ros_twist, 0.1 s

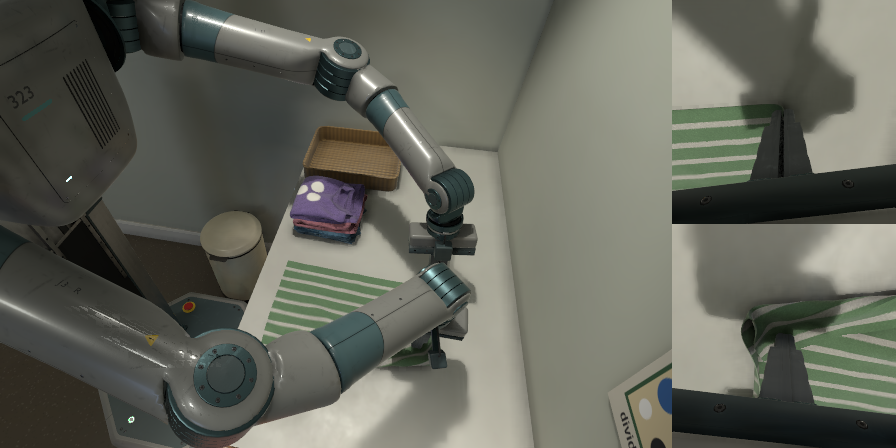R 712 -42 17, 0 17 -99, -100 0 0, 0. L 742 94 33, 8 -11 -99, 99 9 7, 2. Base. Camera 623 -424 772, -14 66 -74, 98 19 -1

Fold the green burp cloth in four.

right_twist: {linear: {x: 0.007, y: -0.056, z: -0.005}, angular: {x: 0.00, y: 0.00, z: 0.00}}
right_gripper: {position: 0.000}
left_twist: {linear: {x: 0.000, y: 0.000, z: 0.000}, angular: {x: 0.00, y: 0.00, z: 0.00}}
left_gripper: {position: 0.000}
cmd_vel: {linear: {x: 0.000, y: 0.000}, angular: {z: 0.00}}
